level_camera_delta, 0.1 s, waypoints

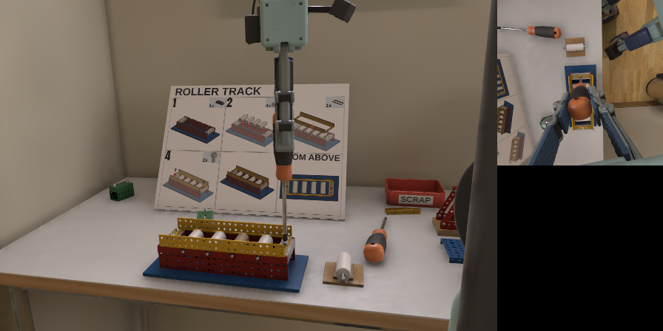R 48 121 625, 0 100 0, -4 0 -100, 31. Base. Camera 347, -1 26 97, 100 3 0

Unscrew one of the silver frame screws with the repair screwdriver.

R500506500500420501491 B500501500
